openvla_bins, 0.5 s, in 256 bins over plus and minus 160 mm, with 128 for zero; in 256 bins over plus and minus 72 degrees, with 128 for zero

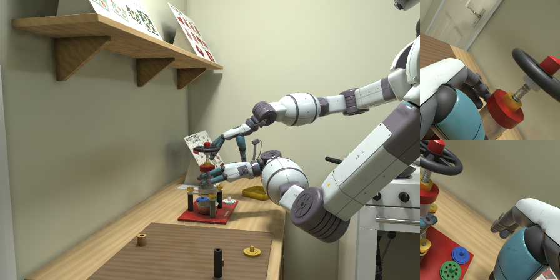R 80 84 1500, -17 98 14, -97 -18 13, 119, tips 21 -14 152, 30 130 154, 6 130 154. L -5 144 1343, -81 29 51, 50 -10 86, 72, tips 21 -12 153, 30 -104 155, 6 -104 155. Base. Camera 457, -1 -99 -12

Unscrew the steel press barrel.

128 128 128 128 128 128 255 128 128 128 128 128 128 128 128 128 127 130 127 129 146 130 155 128 128 128 128 128 128 128 128 128 128 128 128
